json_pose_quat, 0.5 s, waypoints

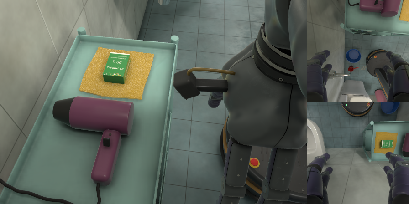R 730 -10 1101, 0 0 -100, 0 100 0, 151, tips 22 -87 176, 22 87 176, -22 87 176, -22 -87 176. L 454 518 1013, 2 0 -100, 7 -100 0, 151, tips 22 88 176, 22 -88 176, -22 -88 176, -22 88 176. Camera 538 698 1356, 9 -58 -81, -99 -15 -1
{"right": {"position": [0.730, -0.010, 1.101], "rotation": [0.000, 0.000, -1.000, 0.000], "gripper": 0.151, "thumb": [0.022, -0.087, 0.176], "index": [0.022, 0.087, 0.176], "middle": [-0.022, 0.087, 0.176], "ring": [-0.022, -0.087, 0.176]}, "left": {"position": [0.454, 0.518, 1.013], "rotation": [0.001, 0.999, 0.033, 0.009], "gripper": 0.151, "thumb": [0.022, 0.088, 0.176], "index": [0.022, -0.088, 0.176], "middle": [-0.022, -0.088, 0.176], "ring": [-0.022, 0.088, 0.176]}}

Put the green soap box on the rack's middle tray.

{"left": {"position": [0.458, 0.521, 0.992], "rotation": [0.006, 0.998, 0.060, 0.020]}}
